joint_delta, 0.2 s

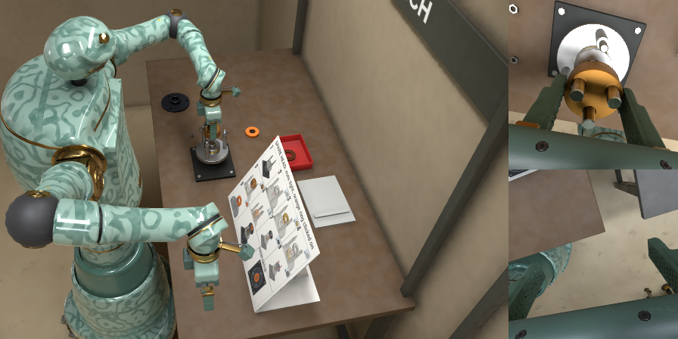R joints 12 129 -17 115 148 -82 33, 330 -465 319, 0 0 -100, 0 -100 0, 110. L joints 88 47 -92 123 116 -105 114, 380 178 166, -1 0 -100, 9 -100 0, 56. Torso joints 391. Base. Camera 322 -1011 1290, 12 66 -74, 99 -12 5

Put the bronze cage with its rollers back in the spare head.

R501500499500500500500500 L465496494491453521488490 B500500500
